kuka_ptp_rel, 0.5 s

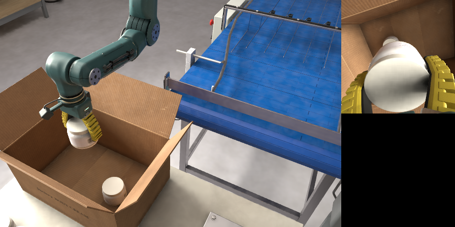R joints -4 -58 53 105 1 -100 4, 185 -46 363, 0 1 -100, -1 -100 -1, 80. Torso joints 523. Base. Camera 601 479 1010, -65 -35 -68, -48 88 0

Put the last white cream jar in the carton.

PTP_REL {A1 19.38, A2 5.85, A3 -6.07, A4 -9.67, A5 -0.08, A6 9.71, A7 -18.96}
GRIP(70.8)
